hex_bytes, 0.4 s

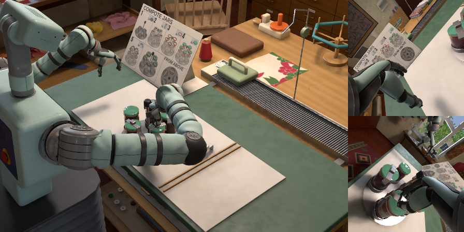R -77 1062 1383, 0 100 1, -42 -1 91, 11, tips 13 27 104, 18 50 105, 3 51 104. L -273 1019 1678, 0 100 0, -82 0 -57, 72, tips 13 3 104, 18 -82 105, 4 -81 105. Base. Camera 1195, -1 60 80, 100 1 0

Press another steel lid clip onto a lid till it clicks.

80680A793800800800FFF8008008008008008008008008008007FA80380080080019B800800800800800800800800800800800800
